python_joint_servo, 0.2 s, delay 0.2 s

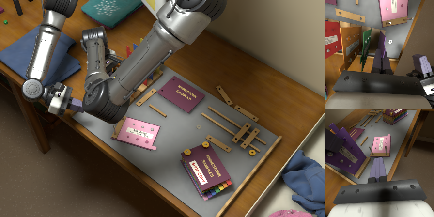R joints 29 14 -64 61 103 -86 66, 323 -8 949, -72 59 -37, 64 77 0, 0. L joints 48 1 -113 100 51 -93 43, 198 -49 979, -4 24 -97, 94 34 5, 1. Torso joints 627. Base. Camera 547 898 2185, -30 -50 -81, -86 52 0
right.servo_j([0.501, 0.251, -1.124, 1.069, 1.795, -1.507, 1.153])
right.gripper.move(0.000)
left.servo_j([0.830, 0.010, -1.969, 1.753, 0.886, -1.619, 0.742])
left.gripper.move(0.001)
torso.move(0.627)
base.move(0.000, 0.000, 0.000)

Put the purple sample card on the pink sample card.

right.servo_j([0.501, 0.252, -1.124, 1.071, 1.795, -1.507, 1.154])
left.servo_j([0.928, 0.139, -2.015, 2.019, 0.787, -1.548, 0.684])
left.gripper.move(0.000)
